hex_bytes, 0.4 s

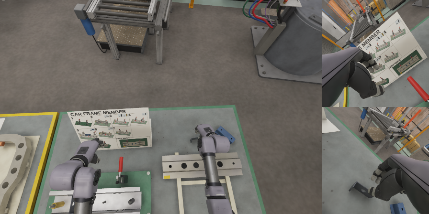R 226 891 249, 0 100 -1, -23 1 97, 18, tips 15 30 125, 22 63 126, 5 64 125, -11 40 66, -27 38 59. L -281 723 119, 0 100 0, 0 0 -100, 44, tips 15 -17 124, 23 -76 125, 5 -76 125, -11 -40 66, -27 -37 59. Base. Head 0 64. Camera 985, 0 90 44, 100 0 0

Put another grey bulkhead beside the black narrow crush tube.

8087FB9957F4814867D078008008008008008008008008008008008008008008008008008008008008008B2800800800800800800800800800800800800800800800800800800800800
